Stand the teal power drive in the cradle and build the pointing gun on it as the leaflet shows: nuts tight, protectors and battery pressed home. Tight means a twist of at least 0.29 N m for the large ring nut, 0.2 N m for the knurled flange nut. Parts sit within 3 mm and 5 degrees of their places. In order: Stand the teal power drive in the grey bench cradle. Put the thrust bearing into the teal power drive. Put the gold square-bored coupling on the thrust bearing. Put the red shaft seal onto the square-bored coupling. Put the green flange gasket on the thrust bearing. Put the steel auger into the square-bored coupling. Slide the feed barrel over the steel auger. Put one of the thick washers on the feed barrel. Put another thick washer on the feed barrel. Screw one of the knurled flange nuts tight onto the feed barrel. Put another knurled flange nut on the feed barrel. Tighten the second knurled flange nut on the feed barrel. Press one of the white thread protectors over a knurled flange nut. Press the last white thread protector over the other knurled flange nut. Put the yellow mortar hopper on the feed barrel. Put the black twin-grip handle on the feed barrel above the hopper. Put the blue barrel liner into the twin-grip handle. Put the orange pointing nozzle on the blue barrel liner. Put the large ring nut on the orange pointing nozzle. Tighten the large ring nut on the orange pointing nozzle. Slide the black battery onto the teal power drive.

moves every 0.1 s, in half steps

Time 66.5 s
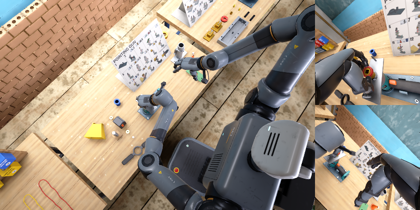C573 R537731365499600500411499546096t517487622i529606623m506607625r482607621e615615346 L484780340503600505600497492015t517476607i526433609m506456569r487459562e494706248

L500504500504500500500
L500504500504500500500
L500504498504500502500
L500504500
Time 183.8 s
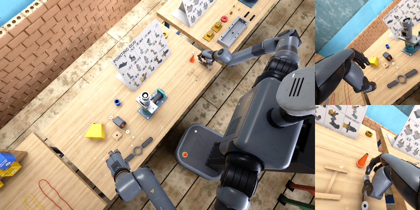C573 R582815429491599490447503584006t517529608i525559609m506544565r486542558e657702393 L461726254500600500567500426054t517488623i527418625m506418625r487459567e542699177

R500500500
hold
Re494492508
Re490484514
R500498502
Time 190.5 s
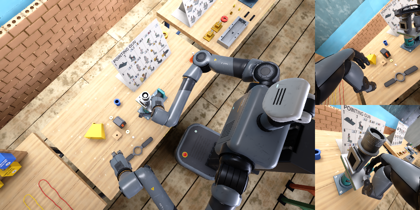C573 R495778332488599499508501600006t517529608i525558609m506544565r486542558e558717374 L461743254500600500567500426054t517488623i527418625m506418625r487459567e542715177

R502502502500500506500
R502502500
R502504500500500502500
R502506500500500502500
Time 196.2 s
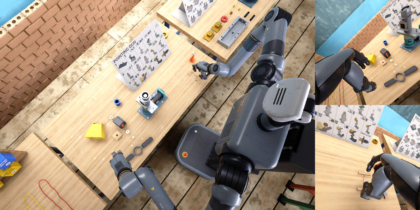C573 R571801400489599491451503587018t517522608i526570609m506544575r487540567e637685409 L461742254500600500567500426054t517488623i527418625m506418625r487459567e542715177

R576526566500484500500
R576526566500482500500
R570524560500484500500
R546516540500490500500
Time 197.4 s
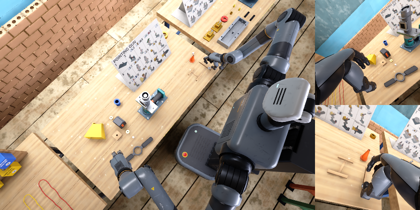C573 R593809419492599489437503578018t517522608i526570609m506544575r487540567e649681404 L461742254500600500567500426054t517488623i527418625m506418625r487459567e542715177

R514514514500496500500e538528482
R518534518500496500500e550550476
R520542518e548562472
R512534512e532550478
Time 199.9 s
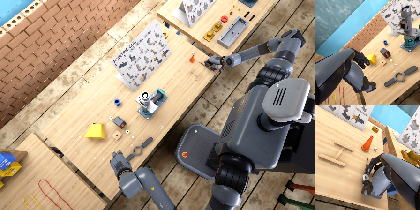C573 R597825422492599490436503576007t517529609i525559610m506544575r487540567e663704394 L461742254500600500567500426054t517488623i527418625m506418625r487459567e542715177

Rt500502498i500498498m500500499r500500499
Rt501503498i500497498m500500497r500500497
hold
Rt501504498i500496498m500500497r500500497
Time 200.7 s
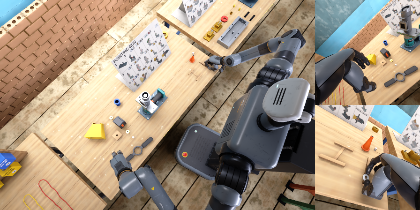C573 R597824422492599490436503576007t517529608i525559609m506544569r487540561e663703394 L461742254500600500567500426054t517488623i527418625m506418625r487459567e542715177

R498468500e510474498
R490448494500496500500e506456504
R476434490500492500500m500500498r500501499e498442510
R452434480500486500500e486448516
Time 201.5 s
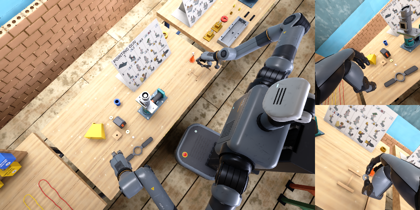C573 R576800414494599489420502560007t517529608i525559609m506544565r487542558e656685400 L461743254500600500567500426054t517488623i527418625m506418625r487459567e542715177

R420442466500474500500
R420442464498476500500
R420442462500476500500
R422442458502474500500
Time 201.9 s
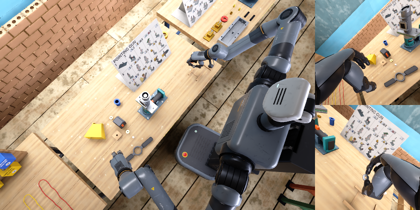C573 R558787406497599488410502543007t517529608i525559609m506544565r487542558e649679404 L461742254500600500567500426054t517488623i527418625m506418625r487459567e542715177

R426442456502474500500
R432440450500474500500
R436440444500474500500
R440440442500474500500
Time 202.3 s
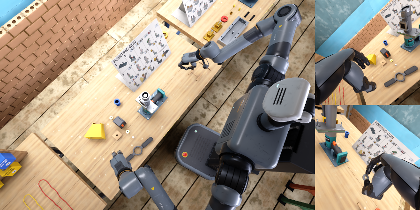C573 R543774394499599488403502525007t517529608i525560609m506544565r487542558e644678406 L461742254500600500567500426054t517488623i527418625m506418625r487459567e542715177

R444438438500474500500
R448438434500474500500
R450440430500474500500
R454440428500476500500
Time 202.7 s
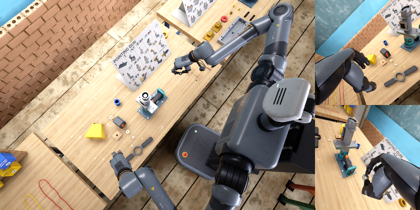C573 R532761379502599488400502505007t517529608i525560609m506544565r487542558e638679408 L461742254500600500567500426054t517488623i527418625m506418625r487459567e542715177

R456440426500476500500
R456440426500476500500e448508514
R458442430500476500500e448510514
R464448438500478500500e448510510
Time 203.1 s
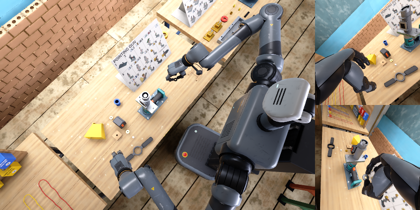C573 R523748363504599489401502487007t517529608i525560609m506544565r487542558e627682411 L461743254500600500567500426054t517488623i527418625m506418625r487459567e542715177

R470458448498484500500e454508508
R480470464498488500500e466510504
R488482478500492500500e480508504
R494490490
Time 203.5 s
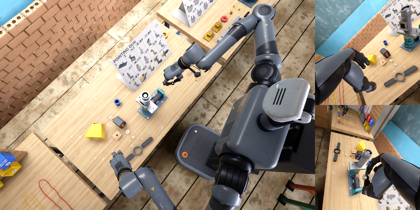C573 R519742356505599489402503479007t517529608i525560609m506544565r487542558e619684412 L461742254500600500567500426054t517488623i527418625m506418625r487459567e542715177

hold
hold
hold
B504500503
B515500512
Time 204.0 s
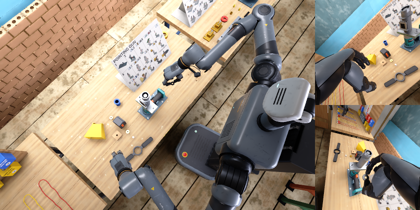C573 R519742356505599489402502479007t517529608i525560609m506544565r487542558e618684412 L461742254500600500567500426054t517488623i527418625m506418625r487459567e541715177

B530501524
B544501536
R484506502 L486508502 B552502541
L490506500 B555502542
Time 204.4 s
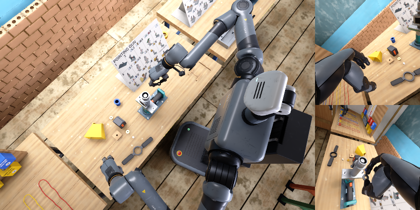C573 R496742354506599489405502470007t517529608i525560609m506544565r487542558e590684420 L449742248499600500574500433054t517488623i527418625m506418625r487459567e536715178

B552502540
B543501533
R510496498 B530501523
B514500510
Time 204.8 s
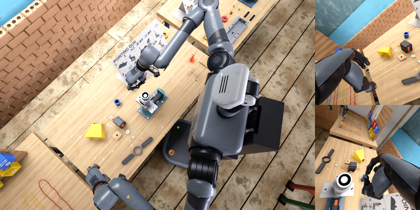C573 R471743350508599490408503460007t517529608i525560609m506544565r487542558e558684425 L435743239500600500580500441054t517488623i527418625m506418625r487459567e530715179

L508494502
hold
L506496500
R498500502
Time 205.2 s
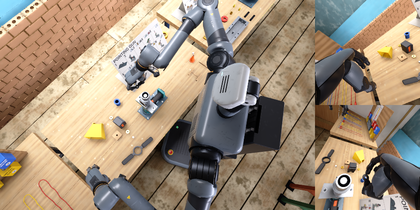C573 R472742350507599490408502460007t517529608i525560609m506544565r487542558e557684426 L436742239499600500581501441054t517488623i527418625m506418625r487459567e529715179

L494504500
hold
hold
hold
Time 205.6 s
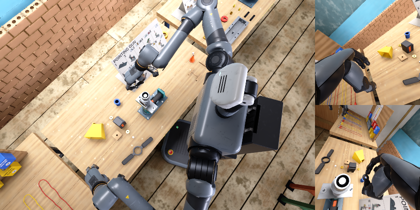C573 R471742350507599490408503460007t517529608i525560609m506544565r487542558e558684426 L435743239500600500580500441054t517488623i527418625m506418625r487459567e529715180

R502514500
R500536500
R500562500
R500582500
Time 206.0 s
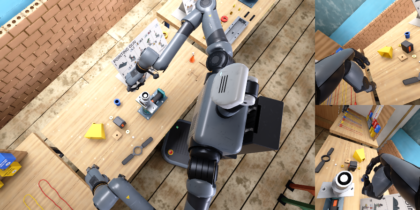C573 R471750350507599490408503460007t517529608i525560609m506544565r487542558e557688426 L435743239500600500581500441054t517488623i527418625m506418625r487459567e529715179

R504594500
R504598502
R502586502
R502570500
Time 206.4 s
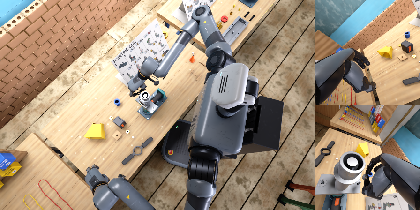C573 R472770351508599490409503460007t517529608i525560609m506544565r487542558e556700424 L435742239500600500581500441054t517488623i527418625m506418625r487459567e529715179

R502550500500502502500
R502534500
R502516502
hold
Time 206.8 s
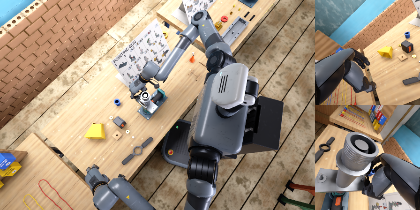C573 R472778351507599490408502460007t517529608i525560609m506544565r487542558e557706423 L435742239500600500581500441054t517488623i527418625m506418625r487459567e529715179

R500500500
hold
hold
R496502498
R492506498
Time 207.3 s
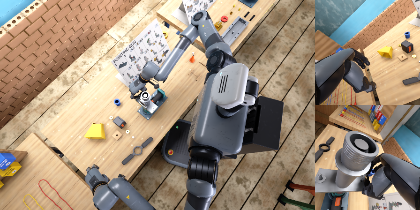C573 R471779350507599490408502460007t517529608i525560609m506544565r487542558e557706423 L435742239500600500581500441054t517488623i527418625m506418625r487459567e529715179

R494508500
R498510500
R500510500
R500500500
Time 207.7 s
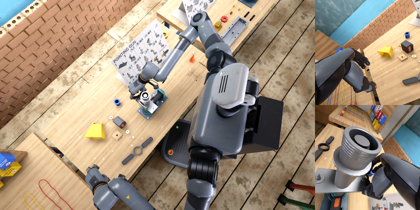C573 R471780350507599490408502460007t517529608i525560609m506544565r487542558e556707423 L435742239500600500581500441054t517488623i527418625m506418625r487459567e529715179

R500498500
hold
hold
hold
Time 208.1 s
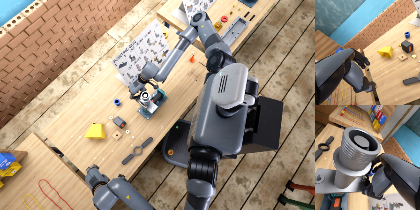C573 R471780350507599490408502460007t517529608i525560609m506544565r487542558e556707423 L435742239500600500581500441054t517488623i527418625m506418625r487459567e529715179

hold
R500496502
R500494500
R500494500
hold
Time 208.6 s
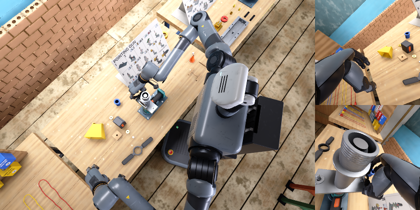C573 R471779350507599490408502460007t517529608i525560609m506544565r487542558e556707423 L435742239500600500581500441054t517488623i527418625m506418625r487459567e529715179

hold
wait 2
R500498502
hold
R500498500
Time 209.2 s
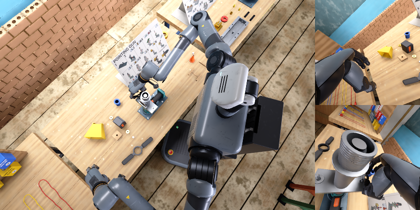C573 R471779351507599490408502460007t517529608i525560609m506544565r487542558e556706423 L435742239500600500581500441054t517488623i527418625m506418625r487459567e529715179

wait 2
R500502500
R500506498
R502510498
R502512500
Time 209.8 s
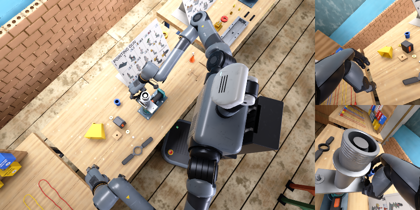C573 R471780350507599490408502460007t517529608i525560609m506544565r487542558e556707423 L435742239500600500581500441054t517488623i527418625m506418625r487459567e529715179

R500512500
R500510500
R500510500
R498510500
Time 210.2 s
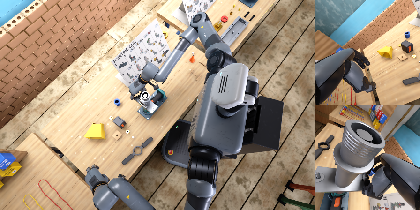C573 R471782351507599490408502460007t517529608i525560609m506544565r487542558e556709422 L435742239500600500581500441054t517488623i527418625m506418625r487459567e529715179

R498510500
R500500500
hold
hold
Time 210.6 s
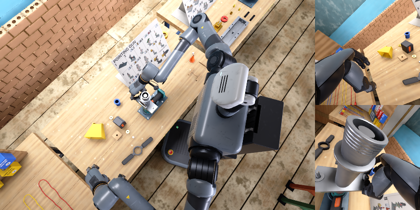C573 R471783350507599490408502460007t517529608i525559609m506544565r487542558e556709422 L435742239500600500581500441054t517488623i527418625m506418625r487459567e529715179

hold
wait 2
Rt501503499i499495497
R498502502
R498506502500498500500
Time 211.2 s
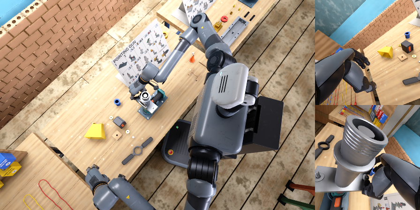C573 R471783351507599490408502460007t517529608i525559608m506544565r487542558e556709422 L435742239500600500581500441054t517488623i527418625m506418625r487459567e529715179

R500508502
R500508502
R500510500
R500510500
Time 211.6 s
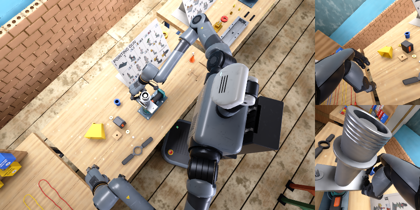C573 R471785351507599490409502459007t518528608i525559608m506544565r487542558e556710422 L435742239500600500581500441054t517488623i527418625m506418625r487459567e529715179

R500510500
R500510500
R500510500
R500500500
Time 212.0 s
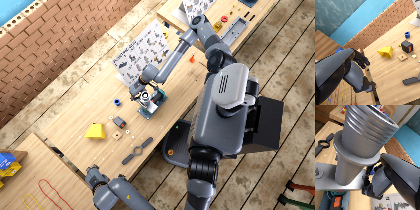C573 R471786351507599490409502459007t517528608i525559608m506544565r487542558e556711421 L435742239500600500581500441054t517488623i527418625m506418625r487459567e529715179

hold
hold
hold
hold
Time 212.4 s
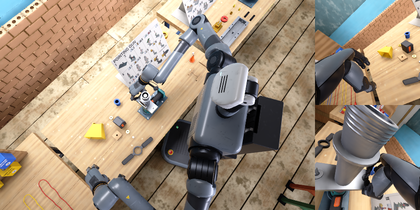C573 R471786351507599490409502459007t517528608i525559608m506544565r487542558e556711421 L435743239500600500581500441054t517488623i527418625m506418625r487459567e529715179

hold
Ri499496499 L504510512t500499500i500501500m500501500
R500498500t501502499i500498499 L506526526502500498500t500495500i500505500m500505500
R500486500t500499500i500501500 L510544544504500498500
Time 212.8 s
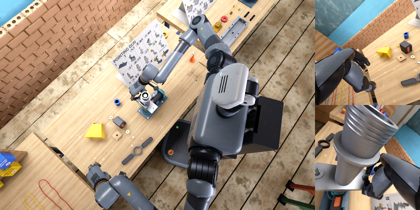C573 R471786351507599490409502459007t517528608i525559609m506544565r487542558e556711421 L436746243501600501581500441048t517486623i527421625m506421625r487459567e529716180

R500470502 L514560560504498498500t500495500i500505500m500505500
R502452506t500498500i500502500 L518570570504498498500t500496500i500505500m500504500
R504438516500502500500t500494500i501508500m500500504r500499503 L520572574506500498500t500498500i500501500m500501500
R510440538502506502500t500496500i501508501m500500506r500499505 L522574576506500496500t501488498i500506499m500506498r500500498
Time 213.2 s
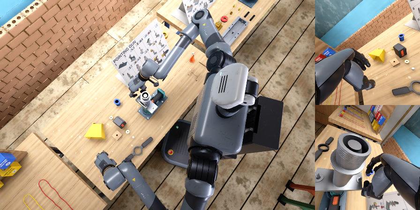C573 R471775353506599490408502461013t517524608i526564608m506544567r487541560e557704424 L440762258503600505581500441040t517482623i526425625m506425625r487459567e526722183

R516452562502510502500t500498500m500499507r500499506 L522574576506500496500t500499500i500501500m500501500r500501500
R520458578504512502500m500500505r500499505 L520574576506500498500t500490498i499507499m500506499r500500499
R522458584504514502500i500501500m500500504 L520576576506498498500t499504501i500498500m500498501r500500501
R524458586504514500500r500500502 L520574576506498498500
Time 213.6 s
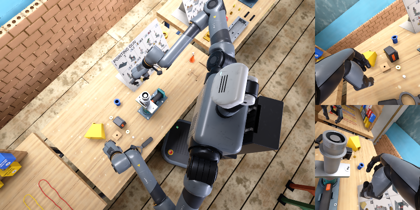C573 R475765371503600492405501470016t517524608i526568609m506544574r487540566e569690426 L444778276506599509582500442031t517476623i526428624m506428624r487460566e524733191

R522458586504512500500 L520574574504500498500
R522458586504512502500 L520576574506500498500
R522460588504514502500 L520576574506498496500
R522460588504514500500 L520574574506498496500
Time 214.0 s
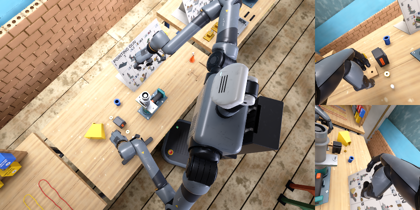C573 R480756391501600495402500480016t517524608i526568609m506544575r487540566e580672424 L448795292509599513582500443037t516480624i526426624m506426625r487460567e524745203

R522458586504514500500 L520572570
R522460584506512500500 L514570552504500500500
R520462580506512500500 L508566530
R516466570504510500500 L504552512
